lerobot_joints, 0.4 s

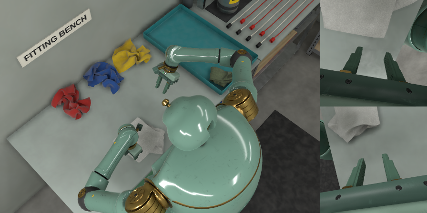R joints 54 57 -62 96 114 -83 -36, 474 -228 944, 1 42 -91, 100 0 0, 37. L joints 49 23 -77 107 86 -117 27, 364 89 861, 0 -1 -100, -100 -1 0, 47. Torso joints 396. Base. Camera -127 427 2330, 34 -36 -87, -73 -69 1
{"right_j1.pos": 53.9, "right_j2.pos": 56.5, "right_j3.pos": -61.9, "right_j4.pos": 95.9, "right_j5.pos": 114.0, "right_j6.pos": -82.8, "right_j7.pos": -36.3, "right_grip.pos": 33, "left_j1.pos": 49.0, "left_j2.pos": 23.1, "left_j3.pos": -77.3, "left_j4.pos": 107.1, "left_j5.pos": 86.4, "left_j6.pos": -117.5, "left_j7.pos": 27.2, "left_grip.pos": 43, "t1.pos": 395.7, "forward.pos": 0.0, "left.pos": 0.0, "turn_left.pos": 0.0}

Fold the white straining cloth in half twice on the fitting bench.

{"right_j1.pos": 53.8, "right_j2.pos": 56.5, "right_j3.pos": -61.8, "right_j4.pos": 95.9, "right_j5.pos": 114.1, "right_j6.pos": -82.6, "right_j7.pos": -36.5, "right_grip.pos": 33, "left_j1.pos": 49.3, "left_j2.pos": 22.9, "left_j3.pos": -77.5, "left_j4.pos": 106.9, "left_j5.pos": 87.1, "left_j6.pos": -117.9, "left_j7.pos": 27.6, "left_grip.pos": 40, "t1.pos": 395.7, "forward.pos": 0.1, "left.pos": 0.1, "turn_left.pos": 0.0}
